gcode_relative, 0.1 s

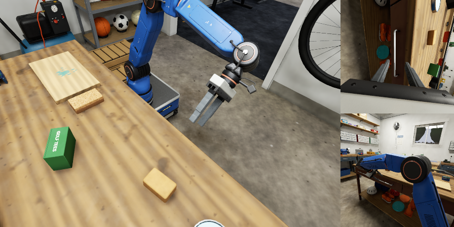R 1000 -295 158, -3 -71 -70, -13 -69 71, 56. Camera 1265 -701 691, -49 48 -73, 67 74 4

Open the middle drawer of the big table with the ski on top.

G91 G1 X6.0 Y-10.5 Z-11.2 A-0.9 B1.6 C1.8 S56.0
